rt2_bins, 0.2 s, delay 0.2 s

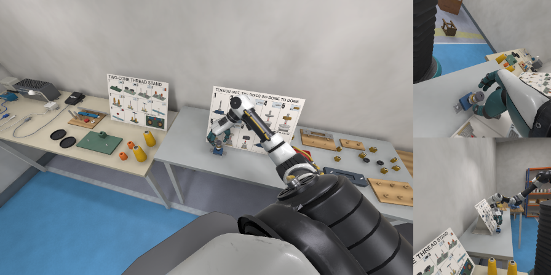R 424 -347 92, 0 0 -100, 28 96 0, 43, tips 15 18 125, 23 75 125, 6 75 126, -10 40 66, -21 39 59. Base. Head -32 50. Camera 58 -46 688, 54 -34 -77, -53 -85 0

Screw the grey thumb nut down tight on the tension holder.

0 128 128 128 128 128 128 161 128 133 128 127 123 128 128 123 128 128 128 128 128 128 128 128 128 128 128 128
